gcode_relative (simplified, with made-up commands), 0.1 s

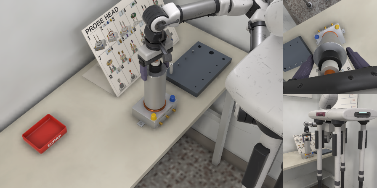R 602 42 219, 0 0 -100, 11 99 0, 86. Base. Camera -97 766 1258, 48 -45 -76, -70 -72 -1

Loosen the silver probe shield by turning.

G91 G1 X0.8 Y0.0 Z0.3 A0.3 B-0.4 C-12.7 S85.8
